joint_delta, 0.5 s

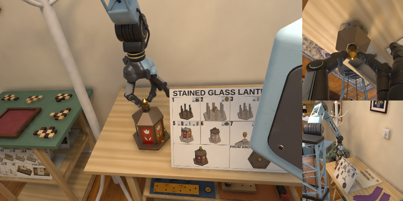R joints -23 69 -28 101 66 28 43, 700 -1 218, 0 0 -100, -6 -100 0, 21, tips 0 -24 176, 30 97 176, 0 21 178, -30 95 176. Torso joints 887. Camera 143 308 680, 69 -42 -60, -59 -79 -13

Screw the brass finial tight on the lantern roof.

R488506487500515511590509t500494500i500500500m500506500r500500500
